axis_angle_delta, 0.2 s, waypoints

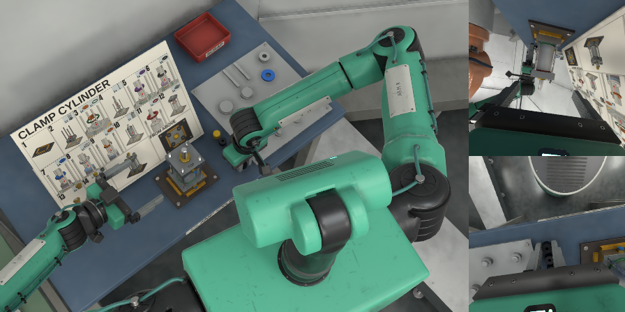R 447 -134 13, 0 0 -100, -21 98 0, 20. L 463 134 138, 26 -94 -21, 96 26 0, 110. Base. Camera -90 230 1436, 36 -22 -91, -46 -89 4

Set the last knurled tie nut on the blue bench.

right position: 0.0 0.0 0.0; gripper: 2.9
left position: 0.0 0.0 0.0; rotation: 0.54 0.75 0.38 0.5
base: 0.0 0.1 0.0
